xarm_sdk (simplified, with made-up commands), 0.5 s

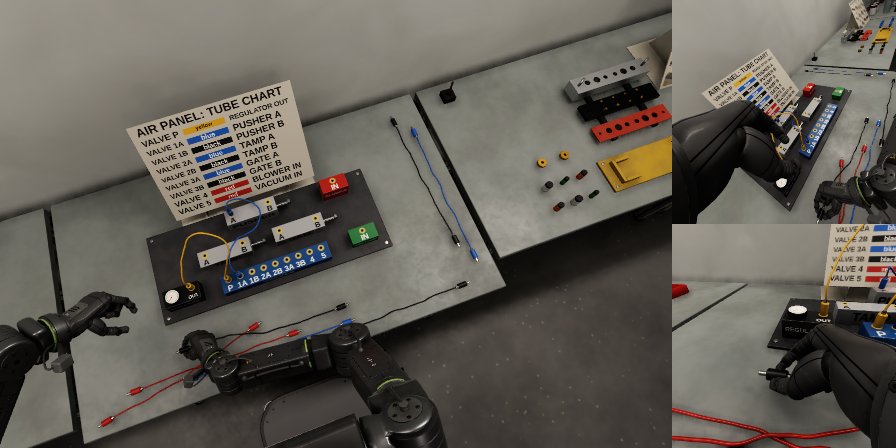R 402 225 48, 9 66 -74, 99 -11 3, 3, tips 12 28 105, 14 50 106, 5 38 53, -9 35 48, -18 34 43. L 433 220 379, -24 -35 -91, -82 57 0, 14, tips 12 -21 105, 13 -58 105, 5 -37 62, -8 -34 55, -18 -33 50. Base. Camera 185 -123 1220, 33 -11 -94, -34 -94 -1
right.set_servo_cartesian([401.7, 225.4, 47.9, 177.8, -42.1, 85.2])
right.set_gripper_position(35)
right.move_thumb(11.9, 27.9, 104.8)
right.move_index(13.6, 49.6, 105.9)
right.move_middle(5.4, 38.0, 52.7)
right.move_ring(-8.6, 34.5, 47.6)
right.move_little(-17.9, 34.4, 43.3)
left.set_servo_cartesian([433.2, 219.7, 379.0, -179.8, -24.9, -124.9])
left.set_gripper_position(147)
left.move_thumb(12.3, -20.5, 104.5)
left.move_index(12.6, -57.6, 105.4)
left.move_middle(5.4, -36.5, 62.0)
left.move_ring(-8.3, -33.8, 55.5)
left.move_little(-18.4, -32.6, 50.2)
base.move(0.0, 0.0, 0.0)

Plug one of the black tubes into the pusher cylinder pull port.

right.set_servo_cartesian([439.2, 143.9, 154.9, 178.1, -22.6, 104.2])
right.set_gripper_position(0)
right.move_thumb(13.9, 44.7, 98.8)
right.move_index(16.1, 31.7, 98.9)
right.move_middle(5.4, 38.2, 52.4)
right.move_ring(-8.7, 35.8, 46.4)
right.move_little(-17.9, 35.4, 42.3)
left.set_servo_cartesian([432.9, 218.6, 379.1, -179.9, -24.8, -124.8])
left.move_thumb(12.4, -20.3, 104.6)
left.move_index(12.4, -57.9, 105.4)
left.move_ring(-8.3, -33.8, 55.6)
left.move_little(-18.2, -32.6, 50.3)
base.move(0.0, -0.1, 0.0)
